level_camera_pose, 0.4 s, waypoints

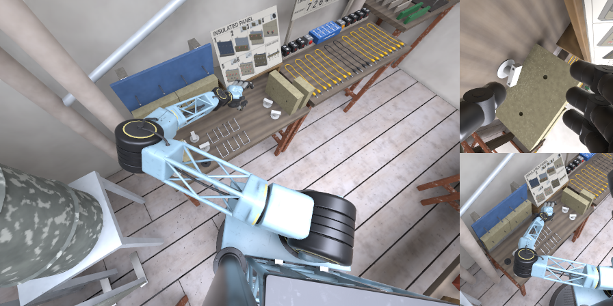R 91 851 759, 56 57 61, 6 -76 65, 63, tips 0 -44 176, 30 43 178, 0 42 178, -30 43 178. Base. Camera 1015, 0 91 42, 100 0 0
R523713440556557561506424565063t500500500i500500500m500500500r500500500 B500500500

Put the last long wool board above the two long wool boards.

R558702452551576541552435555064r500501500
